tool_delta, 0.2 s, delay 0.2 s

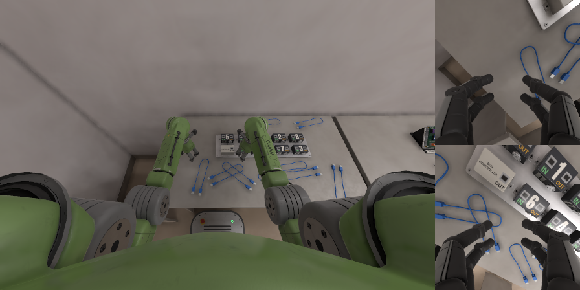R 159 729 358, 0 100 0, 78 0 62, 50, tips 18 -33 146, 18 33 147, -18 33 147, -18 -33 147. L -161 729 357, 0 100 -1, 79 0 -61, 50, tips 18 33 146, 18 -33 147, -18 -33 147, -18 33 147. Base. Head 0 60. Camera 856, 0 87 49, 100 0 0

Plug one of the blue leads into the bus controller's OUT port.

R496501499503498495501i500500500m500500500r500500500 L497519507501501507488t500492500i500509500m500508500r500491500 B500500500
